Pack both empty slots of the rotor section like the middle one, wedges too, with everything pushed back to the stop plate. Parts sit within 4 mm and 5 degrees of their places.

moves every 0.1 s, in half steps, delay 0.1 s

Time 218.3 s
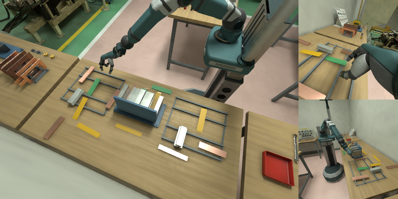C561 R433679405476586456410497543027t515518624i515576625m506543575e546582427

B555500495
B545500496
B535500497
B523500498
B511500499
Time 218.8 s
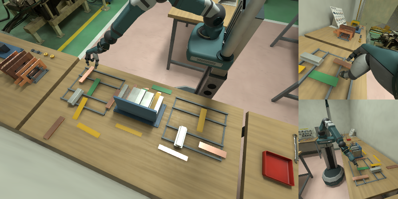C561 R410679416475586456410497544027t515518624i515576625m506543575e521582437

hold
hold
hold
hold
hold
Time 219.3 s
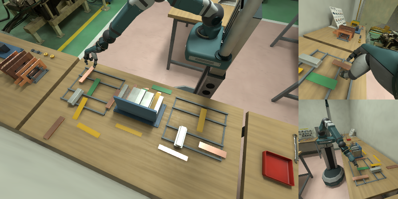C561 R409679417475586456410497544027t515518624i515576625m506543575e518582438

hold
hold
hold
R488516508502500499500
R473532515504500499500
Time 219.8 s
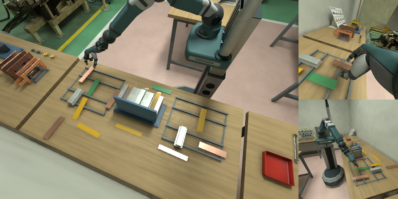C561 R409679417475586456410497544027t515518624i515576625m506543575e518582438

R458550525505500496500
R449560530505500496500
R449560532505500496500
R457554529506500498500
R470538523
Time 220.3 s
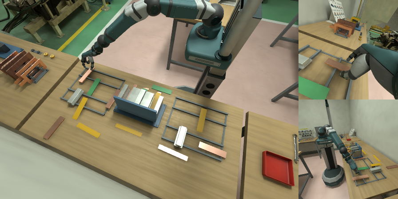C561 R398693424479589460410498544027t515518624i515576625m506543575e512600440

R482522516503500501500
R490510509
hold
R499502503500500500500
hold
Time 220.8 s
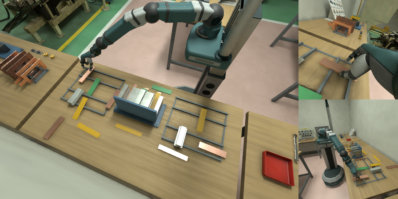C561 R394697427479590462410497544027t515518624i515576625m506543575e510611442

hold
R500500500
R500504500
R500524500
R499544498
R499548498
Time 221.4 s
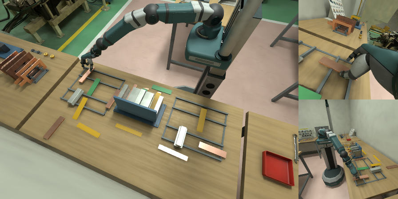C561 R394701427479590462410497544027t515518624i515576625m506543575e510613442

R500536500
R503518501
hold
R500500500
hold
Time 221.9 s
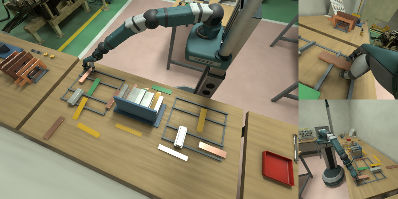C561 R394707427479590462410497544027t515518624i515576625m506543575e510620442

hold
Rt500506500i500495500
hold
hold
Rt500504500i500495500
Rt500504500
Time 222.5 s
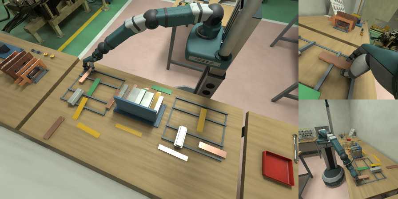C561 R394707426479590462410497544019t515523624i516571625m506543575e510620442

Rt500504500i500495500
Rt500501500i500495500
Rt500505499i500495499m500500499
Rt501514496i502487496m500500497
Rt502522493i503479493
R500496500t502523492i503478492m500500497
R500482500t502523493i503477492m500500497
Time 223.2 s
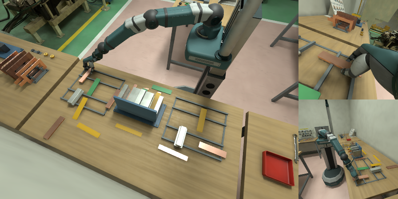C561 R394707427479590462410497544013t516527624i516566625m506544572e510620442

R500462500m500500497
R507438496499500503500m500500497
R517424488497500503500m500500497
R539428470495500504500
R560442453491500505500m500500497
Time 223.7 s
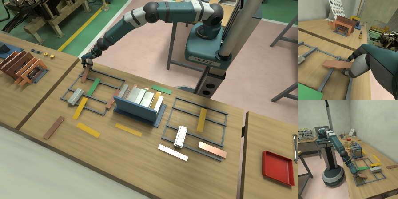C561 R396697426478589461410496544013t515527624i515566625m507544568e511608441

R576456443490498508500
R580460442490498508500m500500497
R580462444489498506500
R581462446487498506500
R584464447487498506500m500501499
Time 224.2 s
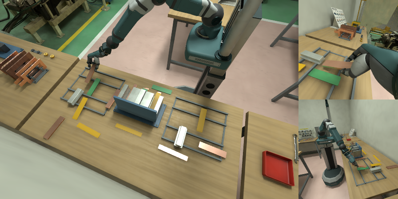C561 R413685413472584454410494543013t515527624i515566625m507544564e518583436

R586464448487498506500
R587462452487498506500
R588462454487498506500
R587464458487498506500
R585464459487496504500
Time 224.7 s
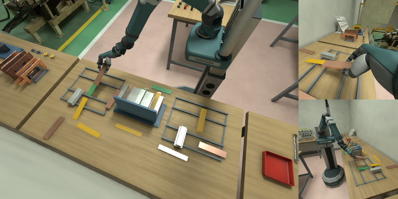C561 R434675401468577445410493543013t514527624i515566625m506545563e529567432

R573468467489498504500
R557476475491498503500
R532486483
hold
R503498495498500501500
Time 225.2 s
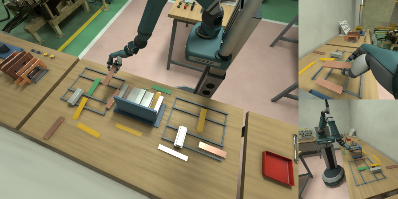C561 R450668395466571438409493542013t514527624i515566625m506545563e537559430

hold
hold
hold
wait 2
R501498497
hold
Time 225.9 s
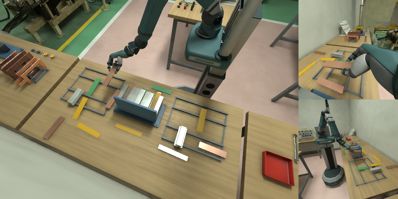C561 R451668394466571438409493542013t514527624i515566625m506545563e537559429

Rt504523492i503478492
hold
hold
B497500500
B489500500
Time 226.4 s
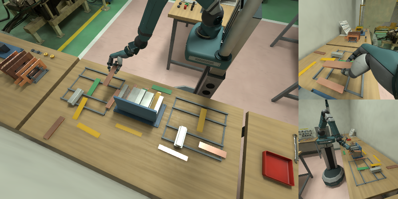C561 R451668394466571438409493541013t515527624i515566625m507545563e537559429

B478500500
B465500500
B454500500
B445500499
B439500499
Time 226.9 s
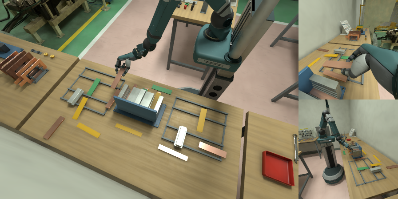C561 R465669388466571438409493541013t515527624i515566625m507545563e549559425

B434500499
B430500500
B431500499
B433500499
B438500499
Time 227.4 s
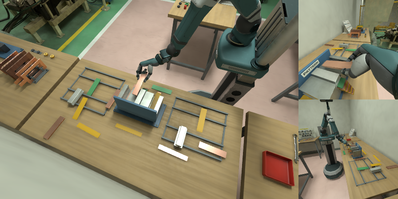C561 R498668376466571438409493542013t515527624i515566625m507545563e581559412

B445500500
B454500500
B464500500
B476500500
B488500500
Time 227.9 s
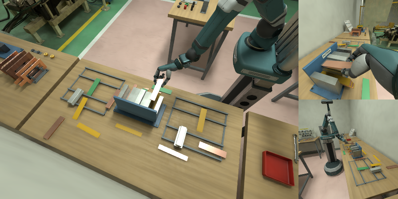C561 R520668367466571438409493542013t515527624i515566625m507545563e605559403

hold
hold
R500498500
hold
hold
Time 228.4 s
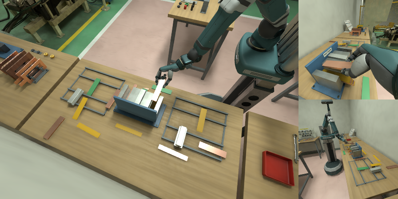C561 R522668366466571438409493542013t515527624i515566625m507545563e608559402

hold
R491514492500498500500
R482530485502496499500
R482532483
R488522489502498499500
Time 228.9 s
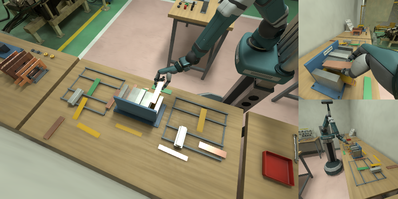C561 R519673364467572438409493540013t515527624i515566625m507545563e606562401

R494508496501498502500
R497502499
hold
hold
hold
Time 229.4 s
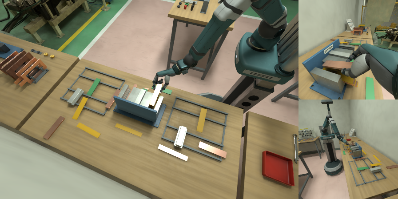C561 R518675363467572439408492540013t515527624i515566625m507545563e603565399

hold
R502498499
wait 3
R504498499503498501500
R504502499507496502500
R504518499503498503500
R502536499497500503500
R502546499492504503500
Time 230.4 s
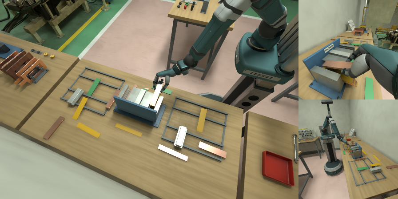C561 R518677363468573440408490538013t515527624i515566625m507545563e603566399

R502544499491504503500
R503530501493504504500
R503516501495502504500
R503506501498500501500
R502502499502498499500
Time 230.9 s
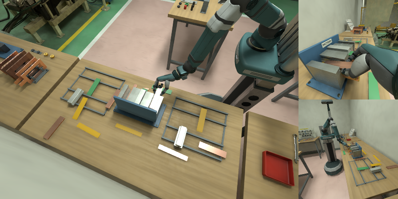C561 R518686363464569437409490541013t515527624i515566625m507545563e597574397

R502498499504498499500
R502498499504498499500
R502498499506496498500
R501500497505496496500
R502506499
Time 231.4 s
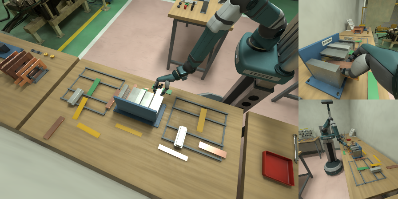C561 R519687363466571439408490539013t515527624i515566625m507545563e597574397

R502514499498500501500
R502518499496502499500
R500516500494504496500
R500516500501502489500
R498514501504500486500
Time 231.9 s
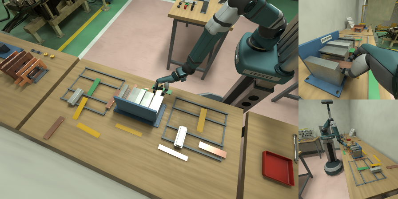C561 R518690363467572438408492540013t515528624i515566625m507545563e596576397

R498508501504500488500
hold
hold
hold
R500500500t501511497i502488497
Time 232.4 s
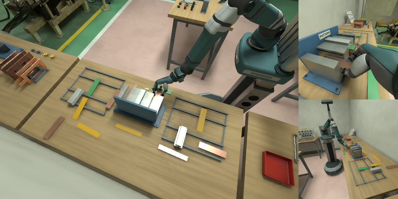C561 R518692363473575440408498540013t515528624i515566625m507545563e596576397

Rt500501500i500500501
Rt500498500i500502500
Rt500496500i500504500
Rt500491500i500509499m500500502
Rt500491500i500509500m500500506
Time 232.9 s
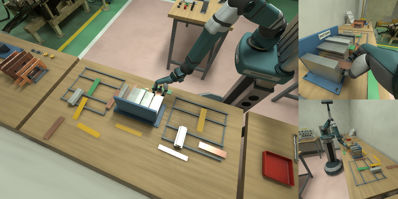C561 R518692363473575440408498540018t515524624i515570625m507545563e596576397

Rt500494500i500505500
Rt500498500m500500506
Rm500499505
Rm500499505
hold
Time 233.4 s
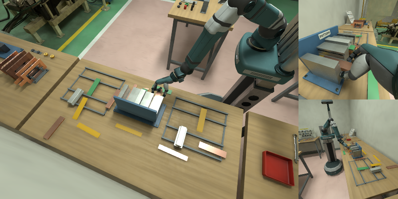C561 R518692363473575440408498540028t515517624i515576625m507544572e596576397

hold
R507500515500502500500
R518500541500506500500
R531498568500510500500
R541498585500514500500
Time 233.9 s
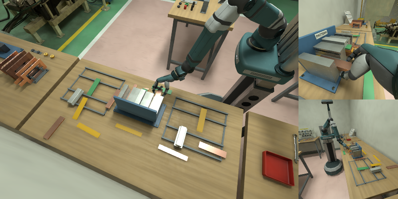C561 R521692368471575441409498542028t515517624i515576625m507544574e596575398

R546498563
R549500513500500500500
R533500472500492500500
R509500457500492500500
R491500461500492500500
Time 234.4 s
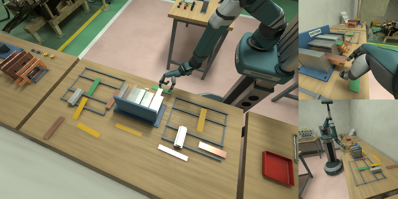C561 R531692374470575441410498544028t515517624i514577625m507544574e598571402

R488496470500494500500i501499500
R491494478500496500500
R494496481
R496498487500498500500
R497498491
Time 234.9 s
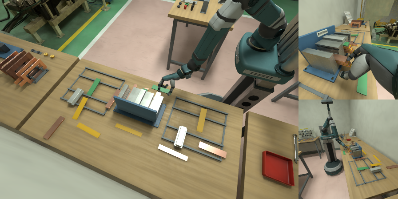C561 R528691368472575440409498541028t515517624i515576625m507544574e598571399

R498498494
hold
hold
R506494511503500501500
R511490522
R511492520503502501500
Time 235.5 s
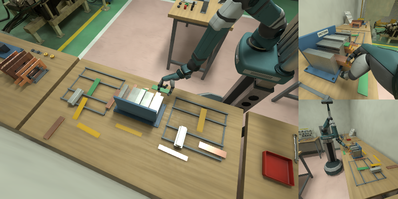C561 R528691368472576441409498540028t515517624i515576625m507544574e599571399

hold
R500498500500500500500
hold
hold
Rt500497501i499505501
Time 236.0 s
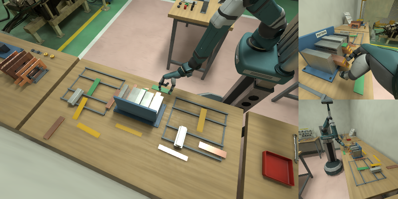C561 R529690371471576442409497541028t515517624i515576625m507544574e599569400

Rt500488501i499514501
Rt500479501i500523500
Rt501478499i501523498
Rt501482497i501516497
hold
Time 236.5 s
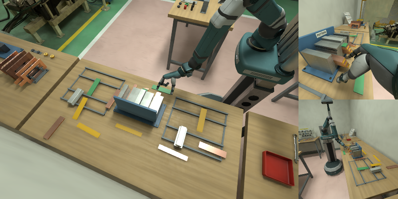C561 R529690371471576442409497541059t515498625i515599626m507544574e599569400

hold
hold
hold
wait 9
R499488490500498500500t500504501i500498501
R499478477498496501500t500516501i500488502
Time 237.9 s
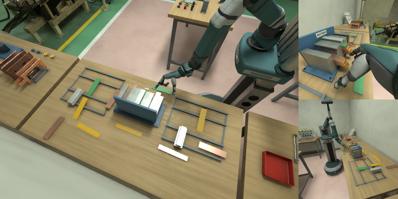C561 R529690371471576442409497541072t516488623i515606624m507544574e599569400

R498472469t500518497
R501476470497496499500t500515494i500487499
R499484479t500512487i500489492
Rt500510486i500488486
Rt500505491i501489484
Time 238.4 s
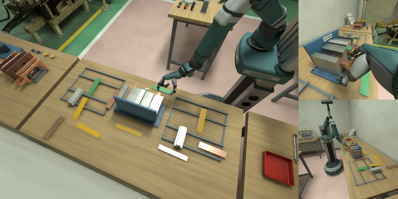C561 R529684365473575440408498538042t516509618i515588623m507544574e603566398

Rt499502496i500496495
Rt500505497i500500503m500500499
Rt499499501i499501500m499500500
Rt500501501i500497496m500500499
R499500503t500500499i500499494m500500501
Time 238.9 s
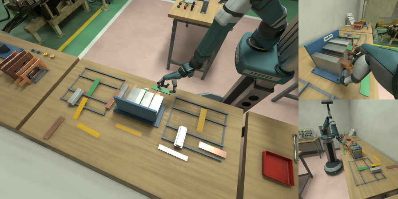C561 R529684364473575440408498538029t516517608i516579614m506544574e603566398

Rt501501499i500502501
Rt501503498i500500501m500500499
Rt500505498i500496500m500500497
Rt500505498i501494497
Rt500499500i500501500m500500501 B497500500
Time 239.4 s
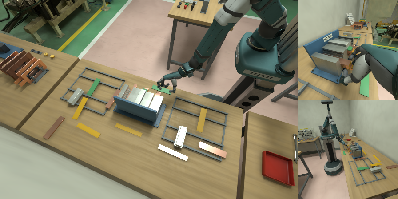C561 R529684365473575440408498538027t516519607i516577610m506544573e602566398

Rt500496501i500502499m500500503 B488500499
B475500499
Rt500498500i500500498 B461500498
Ri500500499 B450500498
B442500497
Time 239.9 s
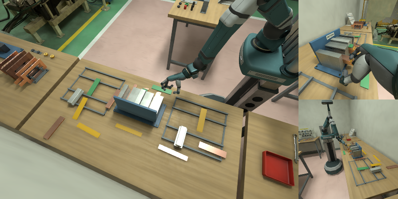C561 R537684362473575440408498538028t516517607i516577608m506544574e611566395

B437500497
B433500497
B433500497
B437500497
B444500497
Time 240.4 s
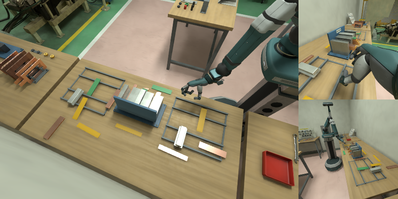C561 R567684351473575440408498539028t516517607i516577607m506544574e641566384

B453500497
B464500498
B478500499
B491500500
hold
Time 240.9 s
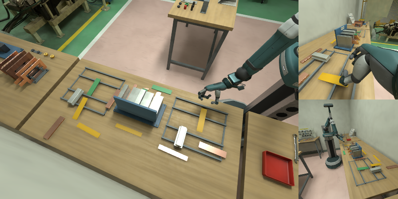C561 R587684344472575440408498540028t516517607i516577607m506544574e661566376

hold
hold
R501502497
R500520487500498500500
R498542473498496501500
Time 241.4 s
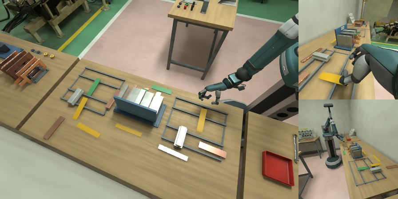C561 R587684344472575440408498540028t516517607i516577607m506544574e661566376

R499560460498494501500
R500566456496494499500
R501552464
R501532478498498501500
R501516491
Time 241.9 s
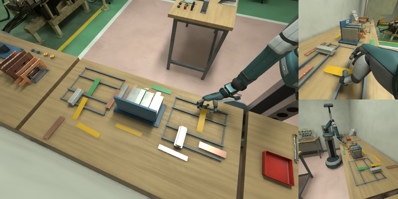C561 R587698335475574438407499536028t516517607i516577607m506544574e655578369

R499506496
R499502498500500500500
hold
hold
hold
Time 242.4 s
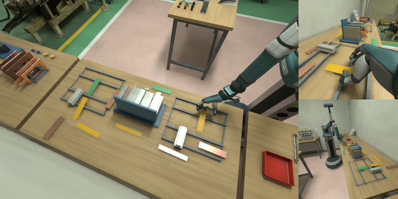C561 R587700333475574437407499536028t516517607i516577607m506544574e654580368

R498524501502500499500
R498546501504498499500
R498550501
R498536501
R500518500
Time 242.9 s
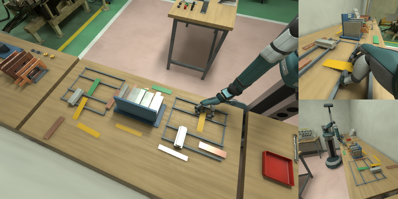C561 R586708333476575438406499535028t516517607i516577607m506544574e652586367

R501506502
hold
hold
Rt501505500i501495500
hold
Ri500495500
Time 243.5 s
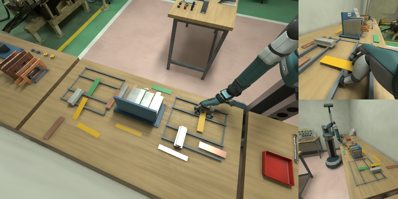C561 R586709333476575438406499535025t517519607i516574608m506544574e651588367

Rt500503500i500495500
Ri501495500
Ri501495500
Rt500503500i500495500
Rt500501499i500499499m500500499
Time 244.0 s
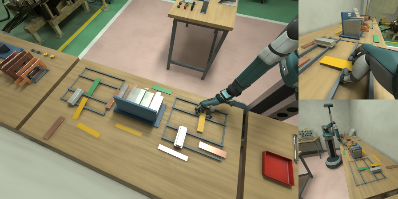C561 R586709333476575438406499535018t517522607i517568608m506544574e651588367

Rt500503498i500497498m500500497
Rt500505498i501496498
R500498500t500504498m500500497
R500482500t500505499i501494498m500500497
R496462501t500503499i501495498m500500497
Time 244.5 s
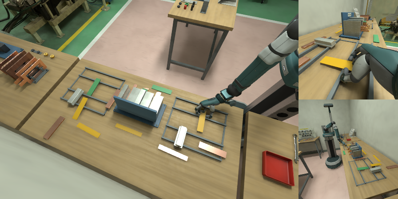C561 R586709333476575438406499535018t517523607i517569608m506544571e651588367

R484440503m500500497
R468424506503500501500m500500497
R454416509506500500500m500500497
R447418511506500500500
R451430512506500500500m500501498
